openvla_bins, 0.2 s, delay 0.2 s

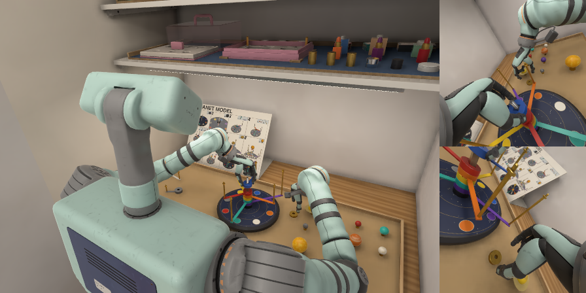R 277 211 1000, 6 88 47, -4 -47 88, 30, tips 13 10 104, 13 69 105, 5 36 63. L 102 131 1002, 13 96 23, -96 18 -21, 17, tips 13 -19 104, 13 -58 105, 6 -38 52. Base. Camera 737, -6 -88 -48

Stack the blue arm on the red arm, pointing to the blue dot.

128 128 128 128 128 128 94 128 128 128 128 128 128 128 128 128 128 131 130 128 128 128 6 128 128 128 128 128 128 128 128 128 128 128 128
